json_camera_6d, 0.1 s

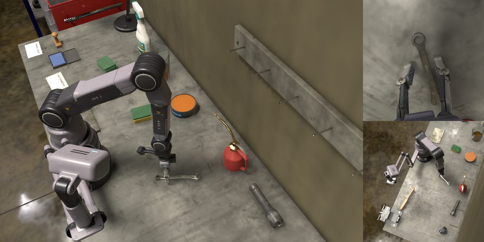R -51 192 1307, 7 67 74, 0 -74 67, 33. Camera 1129, -7 -66 -75
{"arm": {"position": [-0.051, 0.192, 1.307], "rotation": [-0.998, 0.044, 0.048, 0.000, -0.743, 0.669], "gripper": 0.033}}

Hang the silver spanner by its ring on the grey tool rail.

{"arm": {"position": [-0.050, 0.199, 1.318], "rotation": [-0.998, 0.045, 0.049, -0.001, -0.744, 0.668], "gripper": 0.033}}
